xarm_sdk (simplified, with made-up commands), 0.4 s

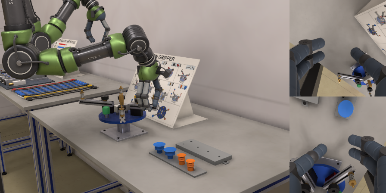R 468 -245 162, -1 -1 -100, -81 -59 2, 33, tips 0 -26 145, 12 24 147, -12 25 147. L 429 347 346, 0 0 -100, 81 -58 0, 40, tips 0 29 146, 12 -28 147, -12 -28 147. Base. Camera 76 -1347 490, 31 92 -25, 94 -33 -5
right.set_servo_cartesian([468.5, -244.7, 162.1, 179.1, 0.1, -53.8])
right.set_gripper_position(224)
right.move_thumb(0.0, -25.8, 145.2)
right.move_index(11.5, 24.5, 146.6)
right.move_middle(-11.5, 24.6, 146.5)
left.set_servo_cartesian([429.4, 347.0, 345.9, 179.9, 0.3, 54.4])
left.set_gripper_position(272)
left.move_thumb(0.0, 29.3, 145.6)
left.move_index(11.5, -28.1, 146.9)
left.move_middle(-11.5, -28.2, 146.6)
base.move(0.0, 0.0, 0.0)

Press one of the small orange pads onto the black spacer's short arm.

right.set_servo_cartesian([493.7, -358.1, 124.1, 179.8, -0.2, -58.4])
right.set_gripper_position(227)
right.move_thumb(0.0, -26.3, 144.8)
right.move_index(11.5, 24.8, 146.7)
right.move_middle(-11.5, 25.0, 146.6)
left.set_servo_cartesian([429.3, 346.8, 345.9, 180.0, 0.2, 54.4])
left.set_gripper_position(275)
left.move_thumb(0.0, 29.5, 145.6)
left.move_index(11.5, -28.2, 146.8)
left.move_middle(-11.5, -28.5, 146.7)
base.move(-0.1, -0.1, 0.0)
